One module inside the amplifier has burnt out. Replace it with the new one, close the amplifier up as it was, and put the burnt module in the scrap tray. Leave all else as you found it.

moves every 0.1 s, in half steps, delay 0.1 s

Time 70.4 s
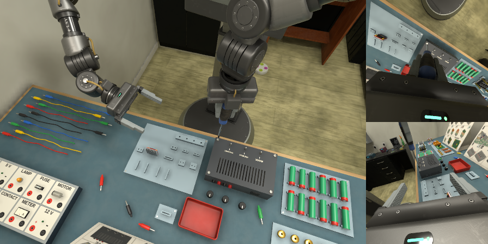C558 R475640340589526461460500408110e404580420 L528625331500600500600500495029e575517315

L500508500500528500500
L502504500500520500500
L502502500500514500500
L502500500500508500500
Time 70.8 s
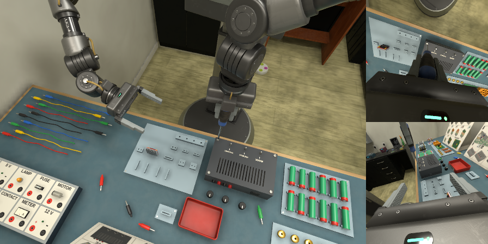C558 R475640339589526461460500408110e404580419 L528627330500600500597500476029e574519315

hold
hold
L500500502
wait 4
L500502500
L500504500
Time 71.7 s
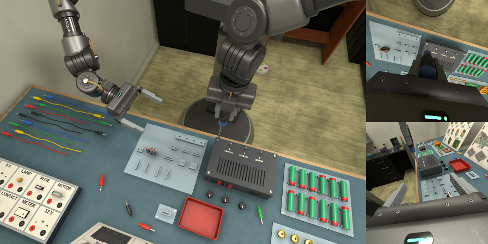C558 R475640339589526461460500408110e404580419 L528627331500600500596500472029e574519315

L500506500
L498506502
hold
L500504500
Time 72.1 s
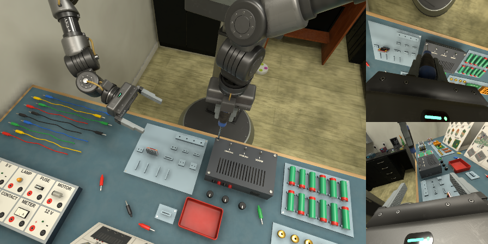C558 R475640339589526461460500408110e404580419 L528629331500600500596500472029e574520315

hold
hold
hold
hold
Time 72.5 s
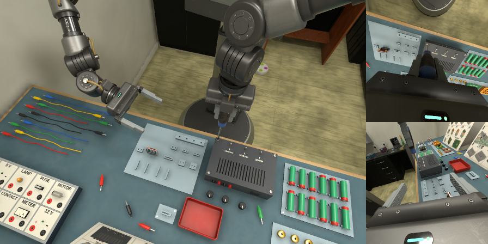C558 R475640340589526461460500408110e404580419 L528629331500600500596500472029e573520314

hold
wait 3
L502500500500480500500
L502500500500456500500
L500500500500428500500e500504498
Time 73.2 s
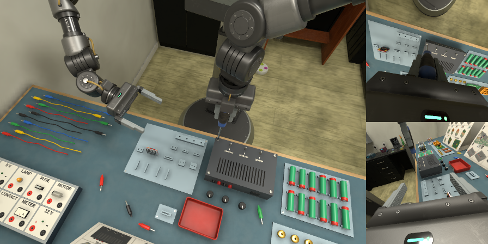C558 R475640340589526461460500408110e404580419 L528629331500600500596500473029e573520314

L500500502502408500500e500504498
L500500502502396500500e500506496
L500500502500392500500e505510495
L500500502502392500500e505512493
